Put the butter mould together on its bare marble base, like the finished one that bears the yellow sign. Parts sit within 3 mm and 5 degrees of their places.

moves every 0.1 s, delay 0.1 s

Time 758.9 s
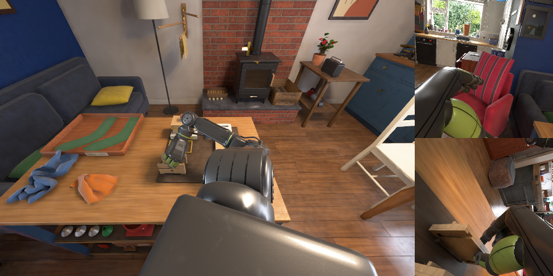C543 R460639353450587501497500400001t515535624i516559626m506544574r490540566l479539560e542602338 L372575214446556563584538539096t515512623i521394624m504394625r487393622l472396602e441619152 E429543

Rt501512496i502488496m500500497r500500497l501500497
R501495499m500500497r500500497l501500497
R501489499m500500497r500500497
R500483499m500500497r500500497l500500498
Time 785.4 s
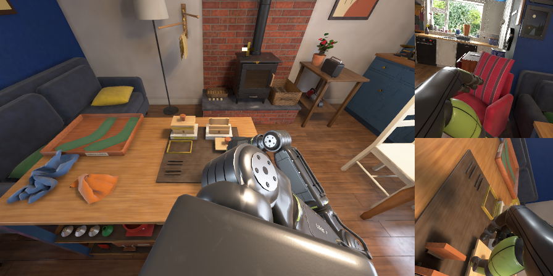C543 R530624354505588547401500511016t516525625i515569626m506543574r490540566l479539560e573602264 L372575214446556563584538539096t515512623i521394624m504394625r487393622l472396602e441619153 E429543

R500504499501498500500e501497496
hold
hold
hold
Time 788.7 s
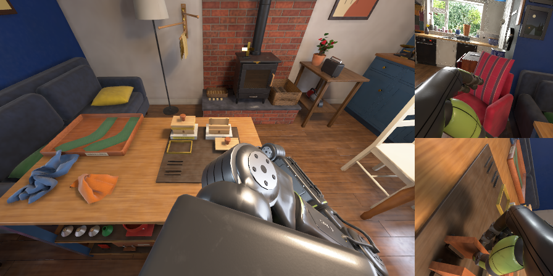C543 R531642357502587550400500505000t515534624i516555626m506544573r490540565l478539559e575599264 L372575214446556563584538539096t515512623i521394624m504394625r487393622l472396602e441619152 E429543

R499485500m500500497r500500497l501501498e499502501
R499479500t501512496m500500497l501500498e496506501
R499475500m500500497r500500497l500500498e495507503
R499478500m500500497r500501497l500500498e497506504
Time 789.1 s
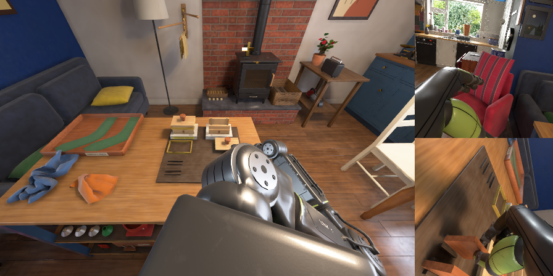C543 R531636357502587550400500505000t515536624i516555626m506544569r490540561l479540555e574600265 L372575214446556563584538539096t515512623i521394624m504394625r487393622l472396602e441619152 E429543

R499484500e498504504
R499491500m500500497r500501497l500501498e499502502
hold
Rm500500497r500501498l500501498
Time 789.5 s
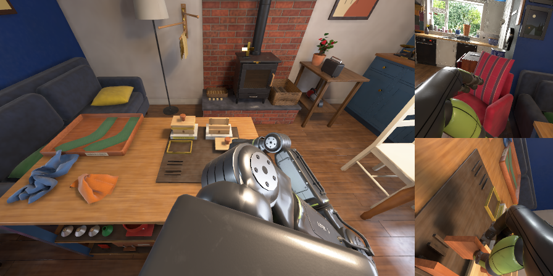C543 R531629357503587550400500505000t515535624i516555626m506544566r490541558l479540553e573602266 L372575214446556563584538539096t515512623i521394624m504394625r487393622l472396602e441619152 E429543

hold
R499499501
R499495507m500501499r500502499l500501499
R499490514
R499487525501500500500
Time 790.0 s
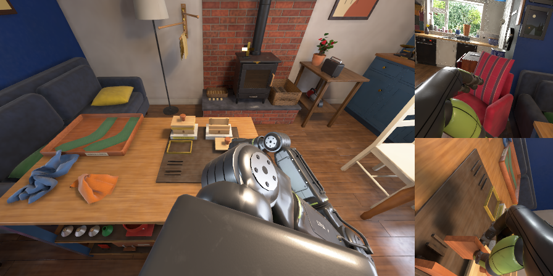C543 R531628359503587550400500505000t515535624i516555626m506544563r490542556l478541551e574602268 L372575214446556563584538539096t515512623i521394624m504394625r487393622l472396602e441619153 E429543

R498486536502500500500
R497486545502500500500e498506547
R497486549502499501500e491510552
R497486550502500501500e492503551
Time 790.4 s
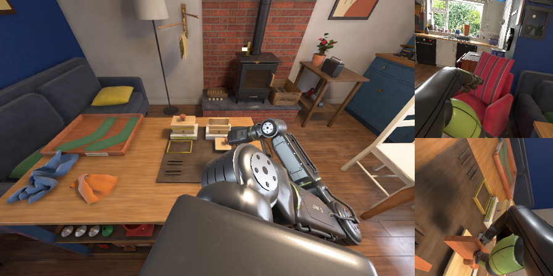C543 R531623373502586552400500505000t515535624i516555626m506545563r490543556l478542551e575602284 L372575214446556563584538539096t515512623i521394624m504394625r487393622l472396602e441619152 E429543

R497487550502500500500
R497488550503500500500
R497489550503500500500
R497490551503500500500
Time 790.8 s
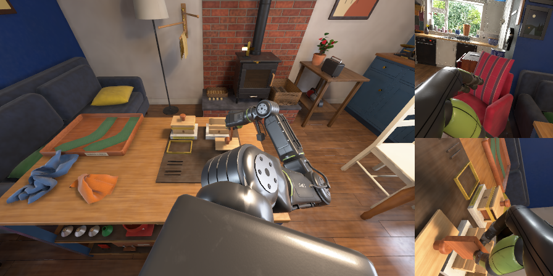C543 R530618395501584554400498504000t515535624i516555626m506545563r490543556l478542551e572600305 L372575214446556563584538539096t515512623i521394624m504394625r487393622l472396602e441619152 E429543

R497491550
R497494545502500500500
R497497538503500500500
R498501527
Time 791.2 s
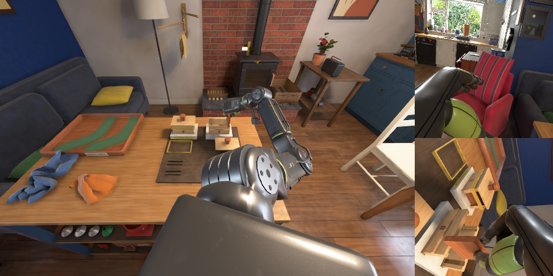C543 R529615417500583555400498504000t515535624i516555626m506545563r490543556l478542551e567594323 L372575214446556563584538539096t515512623i521394624m504394625r487393622l472396602e441619152 E429543

R499504517
R500503507
R500500501
hold
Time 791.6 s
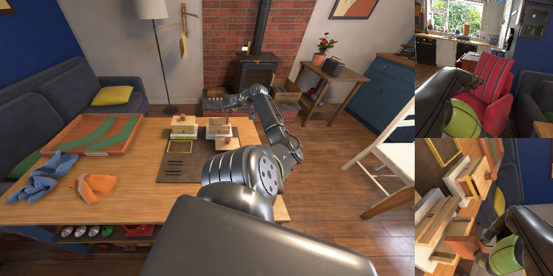C543 R528616426500582557400498504000t515535624i516555626m506545563r490543556l478542551e563592330 L372575213446556563584538539096t515512623i521394624m504394625r487393622l472396602e441619152 E429543

hold
R500499499
hold
R500498498
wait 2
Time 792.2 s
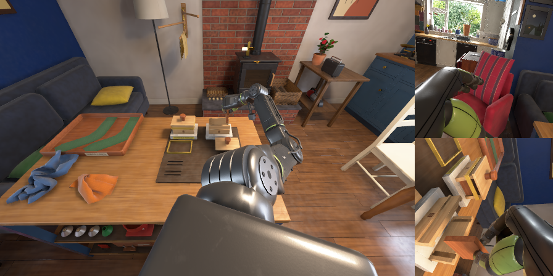C543 R528616426500582557400498504000t515535624i516555626m506545563r490543556l478542551e563592330 L372575213446556563584538539096t515512623i521394624m504394625r487393622l472396602e441619152 E429543

hold
R500501498
R501503498
R502504498
R502503498
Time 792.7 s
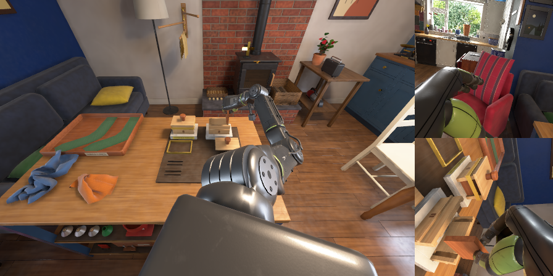C543 R529617426501582557400498504000t515535624i516555626m506545563r490543556l478542551e563593329 L372575213446556563584538539096t515512623i521394624m504394625r487393622l472396602e441619152 E429543

R501501498501500499500
hold
R499501498
R499503497
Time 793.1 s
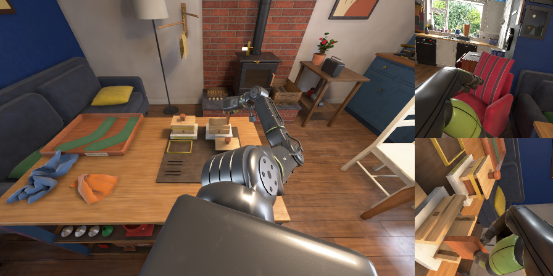C543 R530618425501582558400499504000t515535624i516555626m506545563r490543556l478542551e563593328 L372575213446556563584538539096t515512623i521394624m504394625r487393622l472396602e441619152 E429543

R500503497
R500503498
R500503499
R499503499499500500500
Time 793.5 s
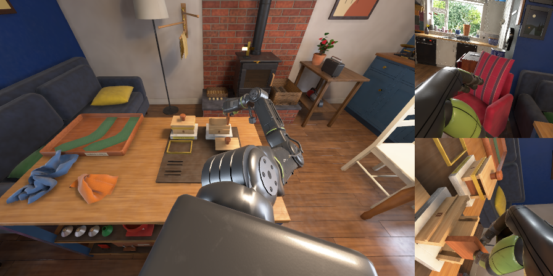C543 R530620425501582558400499504000t515535624i516555626m506545563r490543556l478542551e563594327 L372575213446556563584538539096t515512623i521394624m504394625r487393622l472396602e441619152 E429543

R499501500
R499500500499500500500
R500500500498500500500
R500499500498500500500
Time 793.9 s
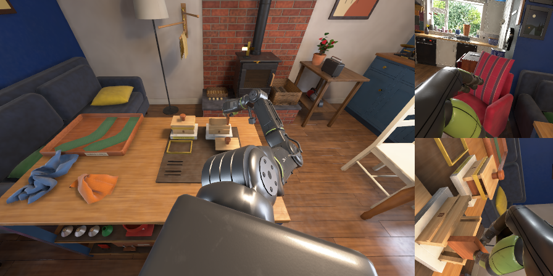C543 R529621425501582557400499504000t515535624i516555626m506545563r490543556l478542551e563594328 L372575213446556563584538539096t515512623i521394624m504394625r487393622l472396602e441619152 E429543

R500499500498500500500
R499499500
R499500500499500500500
R500500500498500500500
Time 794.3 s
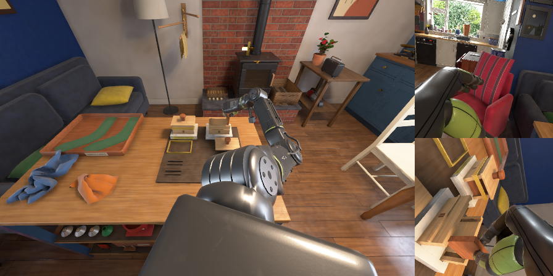C543 R529621425501584554400499504000t515535624i516555626m506545563r490543556l478542551e563593329 L372575213446556563584538539096t515512623i521394624m504394625r487393622l472396602e441619152 E429543

R500499500
hold
hold
R500501500499500500500
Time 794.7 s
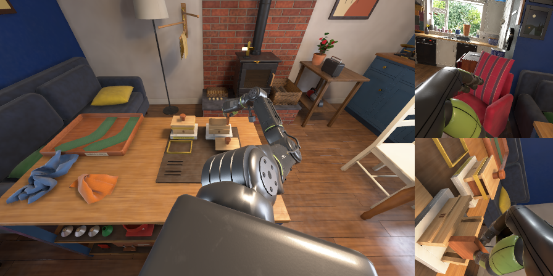C543 R530622425501585553400499504000t515535624i516555626m506545563r490543556l478542551e562593330 L372575213446556563584538539096t515512623i521394624m504394625r487393622l472396602e441619152 E429543

R500504501498500500500
R499511500
R499517500
R500520499
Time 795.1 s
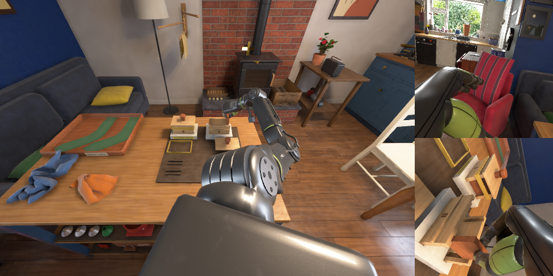C543 R529625426501586551400499504000t515535624i516555626m506545563r490543556l478542551e561593331 L372575213446556563584538539096t515512623i521394624m504394625r487393622l472396602e441619152 E429543

R500519499
R500516499
R499510499
R499504499
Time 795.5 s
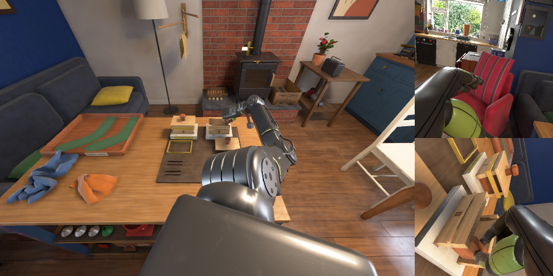C543 R530633426501586551400499504000t515535624i516555626m506545563r490543556l478542551e559596330 L372575213446556563584538539096t515512623i521394624m504394625r487393622l472396602e441619152 E429543

hold
R500499499
hold
Rt501509497i502490496
Rt500503499i500497499
Rt500499500i500501500
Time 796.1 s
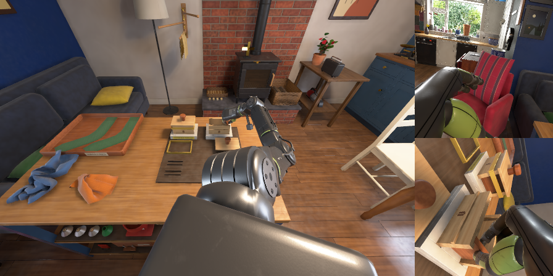C543 R530635426501586551400499504001t515535624i516556626m506545563r490543556l478542551e559596330 L372575213446556563584538539096t515512623i521394624m504394625r487393622l472396602e441619152 E429543

Rt500497500i499503500
Rt500495500i499505500
Rt500489500i499513499m500498503r500498504l501498503
Rt500493500i499511500m500497505r500499504l500499503
Ri500507500m500500506r500498507l501498506
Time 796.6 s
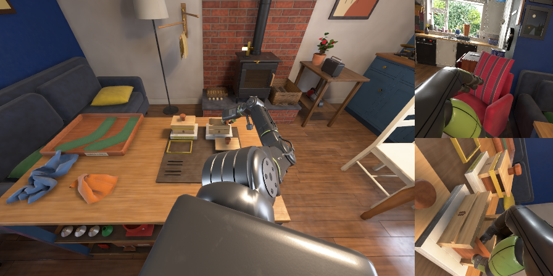C543 R530635426501586551400499504012t515527624i515564625m506544564r490542558l478541552e559596330 L372575213446556563584538539096t515512623i521394624m504394625r487393622l472396602e441619152 E429543

Ri500501500m500500504l500499504
Rm500500503r500500504
R500497498m500500502r500500502l500500502
R500490495m500500502r500500502
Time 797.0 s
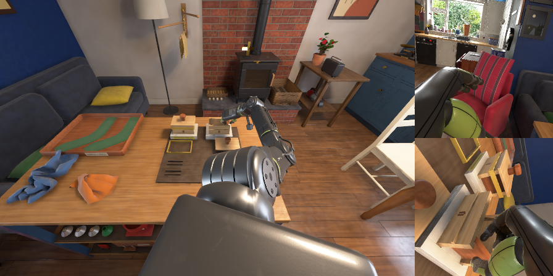C543 R530635426501586551400499504015t515525624i515568625m506543570r490541564l478540557e559596330 L372575213446556563584538539096t515512623i521394624m504394625r487393622l472396602e441619152 E429543

R501482488m500500502l500500502
R504480473m500500502r500499502
R506483458499501500500m500500502l501500501e523505466
R508487449m500500502
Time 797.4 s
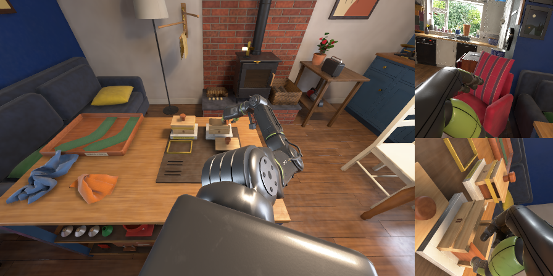C543 R531628418501586551400499504015t515525624i515568625m506543572r490540566l478540559e563597325 L372575213446556563584538539096t515512623i521394624m504394625r487393622l472396602e442619151 E429543

R509490447m500501502
R509493446500500500500
R508495446l500499500
R508496445499501500500
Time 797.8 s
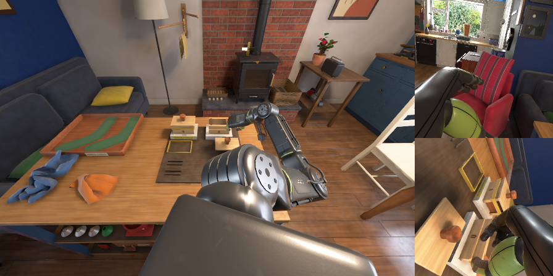C543 R534624395502586551400499505015t515525624i515568625m507543574r490540566l479540559e572600306 L372575214446556563584538539096t515512623i521394624m504394625r487393622l472396602e441619152 E429543

R509497445
R509499445
R509500446499500500500e494507447
R509502447499500499500e486511449
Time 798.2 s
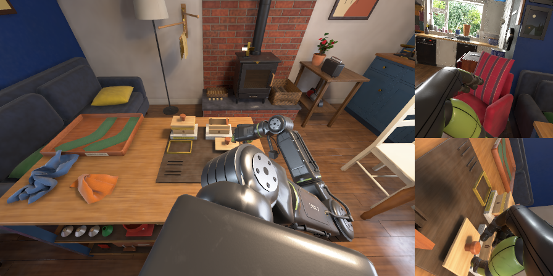C543 R539623372503586551400499506016t515525624i515568625m507543574r490540566l479539559e575602283 L372575214446556563584538539096t515512623i521394624m504394625r487393622l472396602e441619152 E429543

R508505452e480514453
R506508465499501500500e477516467
R504510479e478515481
R501507491e487510492
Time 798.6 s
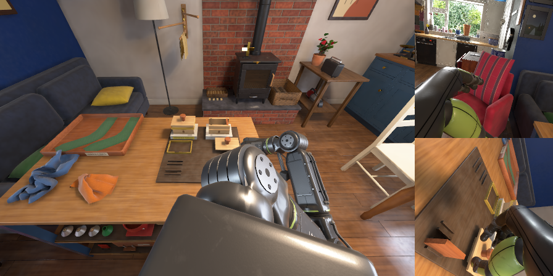C543 R542626354504586550400500508016t515525624i515568625m507543574r490540566l479539559e567608264 L372575214446556563584538539096t515512623i521394624m504394625r487393622l472396602e441619153 E429543

hold
R499500500
hold
R499501501
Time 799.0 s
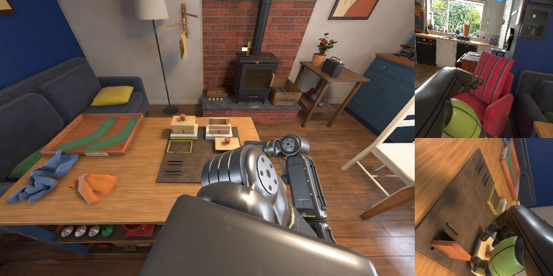C543 R542627352504587550400500508016t515525624i515568625m507543574r490540566l479539559e564610262 L372575214446556563584538539096t515512623i521394624m504394625r487393622l472396602e441619152 E429543

R499510503500499500500e491509503
R499519505e481518507
R500526508500499500500e474523510
R500529510e471523512
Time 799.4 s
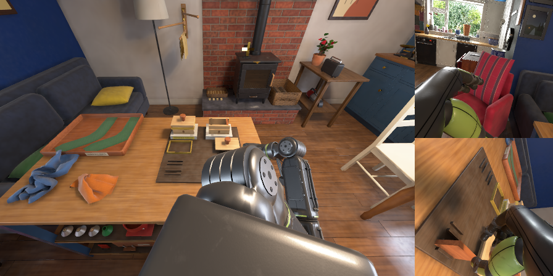C543 R542633354503587550400500506016t515525624i515568625m507544574r490540566l479539559e560614263 L372575214446556563584538539096t515512623i521394624m504394625r487393622l472396602e441619153 E429543

R499523509e477517511
R499515506e486510508
R500506503e494504505
hold
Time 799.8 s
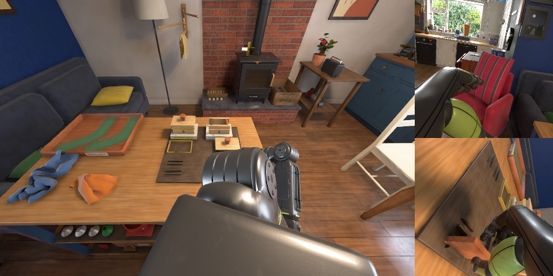C543 R542642357503587550400500506016t515525624i515568625m507544574r490540566l479539559e550622268 L372575214446556563584538539096t515512623i521394624m504394625r487393622l472396602e441619152 E429543

hold
Rt501504500i500496500
R499500500
Rt500504500i500496500
Rt500504500i500496500
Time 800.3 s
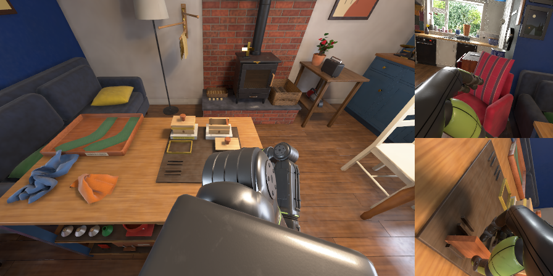C543 R543642357503587550400500506012t515528624i515566625m507544574r490540566l479539559e550622268 L372575214446556563584538539096t515512623i521394624m504394625r487393622l472396602e441619152 E429543

Ri500496500
Rt500503500i500495500
Rt500503500i501495500
Rt500504500i501495500
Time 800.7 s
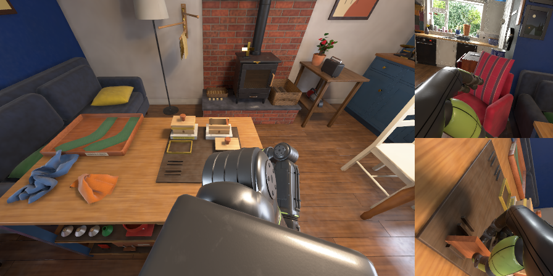C543 R542642357503587550400500506005t515532624i515561625m507544574r490540566l479539559e550622268 L372575214446556563584538539096t515512623i521394624m504394625r487393622l472396602e441619152 E429543

Ri501495500
Rt500504500i500495500
Rt500502499i500497499
Rt501507498i501493497m500500498r500501498l500501499
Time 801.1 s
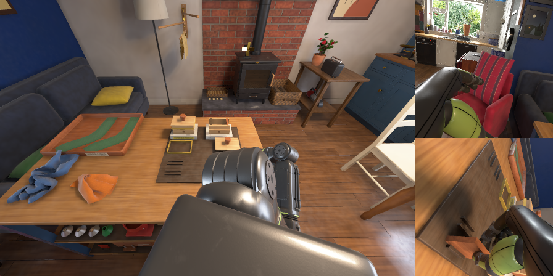C543 R542642357503587550400500506001t515534625i516557626m507544574r490540566l479539559e550622268 L372575214446556563584538539096t515512623i521394624m504394625r487393622l472396602e441619152 E429543

Rt501512496i502489495m500500497r500500497l501500497
Rt501513496i502489495m500500497
R500498500i502488496m500500497r500500497l501500497
R500492500m500500497r500500497e497503506
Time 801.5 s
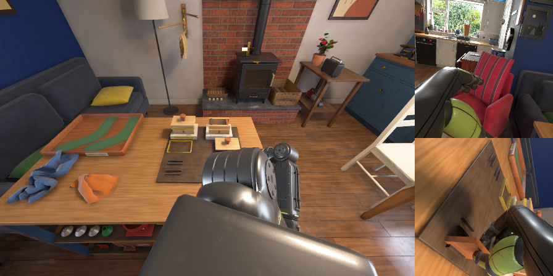C543 R543642357503587550400500506000t515535624i516555625m507544571r491540564l479539557e550622268 L372575214446556563584538539096t515512623i521394624m504394625r487393622l472396602e441619152 E429543

R499485500m500500497l500500498e495505510
R499478500m500500497r500500497l500500498e504499508
R500475500e512494506
R500478500m500500497r499500497l500501498
